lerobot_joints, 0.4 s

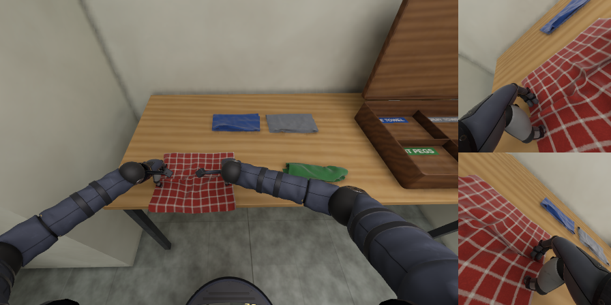R joints 48 14 -81 82 15 -69 74, 550 10 15, 0 1 -100, 100 5 0, 42, tips 15 19 124, 24 76 125, 6 78 125, -10 40 61, -21 39 55. L joints 26 48 -50 95 24 -52 47, 545 280 15, 1 0 -100, -100 -1 -1, 46, tips 15 -16 124, 23 -77 125, 6 -78 125, -10 -40 61, -21 -40 55. Torso joints 774. Base. Head 0 50. Camera 125 -1 682, 64 0 -76, 0 -100 0
{"right_j1.pos": 48.2, "right_j2.pos": 14.2, "right_j3.pos": -80.6, "right_j4.pos": 82.2, "right_j5.pos": 14.6, "right_j6.pos": -68.7, "right_j7.pos": 73.6, "right_grip.pos": 44, "right_thumb_x.pos": 15.2, "right_thumb_y.pos": 19.4, "right_thumb_z.pos": 124.2, "right_index_x.pos": 23.7, "right_index_y.pos": 75.6, "right_index_z.pos": 125.2, "right_middle_x.pos": 6.2, "right_middle_y.pos": 77.7, "right_middle_z.pos": 124.6, "right_ring_x.pos": -9.7, "right_ring_y.pos": 40.2, "right_ring_z.pos": 60.5, "right_little_x.pos": -21.0, "right_little_y.pos": 39.4, "right_little_z.pos": 55.0, "left_j1.pos": 26.3, "left_j2.pos": 47.7, "left_j3.pos": -49.5, "left_j4.pos": 95.0, "left_j5.pos": 24.2, "left_j6.pos": -52.3, "left_j7.pos": 47.5, "left_grip.pos": 48, "left_thumb_x.pos": 14.8, "left_thumb_y.pos": -16.5, "left_thumb_z.pos": 124.3, "left_index_x.pos": 23.2, "left_index_y.pos": -77.0, "left_index_z.pos": 125.4, "left_middle_x.pos": 6.2, "left_middle_y.pos": -78.1, "left_middle_z.pos": 124.8, "left_ring_x.pos": -9.6, "left_ring_y.pos": -39.7, "left_ring_z.pos": 60.7, "left_little_x.pos": -21.1, "left_little_y.pos": -39.7, "left_little_z.pos": 54.9, "t1.pos": 774.3, "forward.pos": 0.0, "left.pos": 0.0, "turn_left.pos": 0.0, "pan.pos": 0.0, "tilt.pos": 50.0}

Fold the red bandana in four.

{"right_j1.pos": 48.1, "right_j2.pos": 14.1, "right_j3.pos": -80.8, "right_j4.pos": 81.6, "right_j5.pos": 14.2, "right_j6.pos": -68.3, "right_j7.pos": 73.8, "right_grip.pos": 32, "right_thumb_x.pos": 15.7, "right_thumb_y.pos": 29.0, "right_thumb_z.pos": 122.6, "right_index_x.pos": 23.2, "right_index_y.pos": 70.4, "right_index_z.pos": 124.3, "right_middle_x.pos": 6.2, "right_middle_y.pos": 73.5, "right_middle_z.pos": 123.7, "right_ring_x.pos": -9.7, "right_ring_y.pos": 40.6, "right_ring_z.pos": 62.8, "right_little_x.pos": -20.6, "right_little_y.pos": 39.1, "right_little_z.pos": 56.8, "left_j1.pos": 26.1, "left_j2.pos": 47.5, "left_j3.pos": -49.6, "left_j4.pos": 94.4, "left_j5.pos": 23.8, "left_j6.pos": -51.6, "left_j7.pos": 47.5, "left_grip.pos": 25, "left_thumb_x.pos": 15.9, "left_thumb_y.pos": -30.5, "left_thumb_z.pos": 122.2, "left_index_x.pos": 23.3, "left_index_y.pos": -68.1, "left_index_z.pos": 124.3, "left_middle_x.pos": 6.2, "left_middle_y.pos": -69.5, "left_middle_z.pos": 123.7, "left_ring_x.pos": -9.6, "left_ring_y.pos": -40.9, "left_ring_z.pos": 57.6, "left_little_x.pos": -21.1, "left_little_y.pos": -41.0, "left_little_z.pos": 52.6, "t1.pos": 773.8, "forward.pos": 0.0, "left.pos": 0.0, "turn_left.pos": 0.0, "pan.pos": 0.0, "tilt.pos": 50.1}
